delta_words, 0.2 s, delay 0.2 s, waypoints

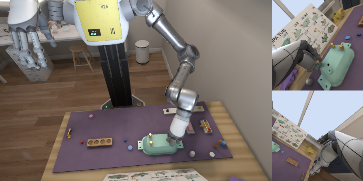R -276 212 375, 0 100 0, 6 0 -100, 104, tips 9 -10 133, 25 112 135, 7 113 135, -11 113 131. L 139 675 304, -3 100 -7, 44 8 89, 4, tips 16 -38 134, 25 -57 135, 7 -60 135, -11 -47 60. Base. Camera 780, -4 72 69, 100 5 0

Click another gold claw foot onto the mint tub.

R right 0 tipaway 0 L right 1 down 5 near 1 close 4t497492498i499502499m500507497r500501500 B500500500
